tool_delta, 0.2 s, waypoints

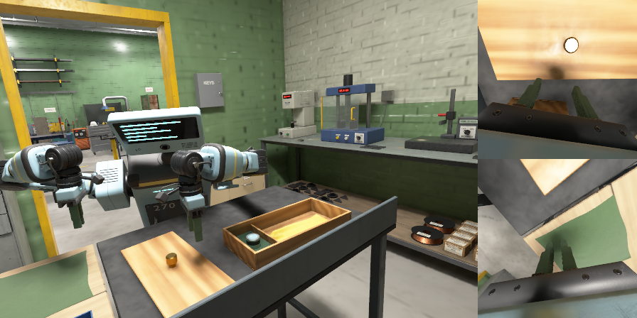R -522 323 740, -1 100 0, 29 0 -96, 16. L -155 358 695, 0 100 1, -42 0 91, 60. Base. Camera 463, -2 21 98, 100 8 0

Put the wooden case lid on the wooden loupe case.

R500500500500500500500 L549508500500500488500 B500500500
